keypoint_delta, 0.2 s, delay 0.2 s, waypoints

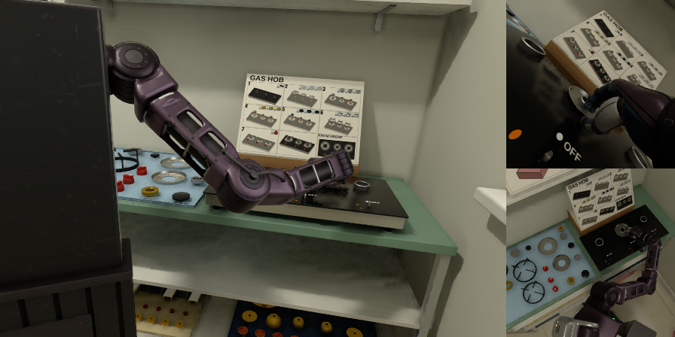R 190 341 894, -3 88 48, -9 -48 88, 15, tips 13 26 104, 20 54 105, 5 54 105, -9 34 54, -18 32 49. Base. Camera 417, 2 33 94, 100 -6 0

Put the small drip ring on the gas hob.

R500485500501505490499495510t500490502i500501500m500501500r500500501l500501501 B500500501
